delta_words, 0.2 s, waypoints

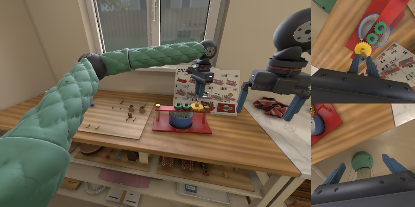R 320 201 313, 0 100 0, 93 0 -37, 110. L 225 262 589, 0 100 0, -31 0 95, 22. Base. Camera 462, 0 48 88, 100 0 0

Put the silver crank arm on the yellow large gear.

R right 0 tipaway 0 L down 2 away 1 close 9
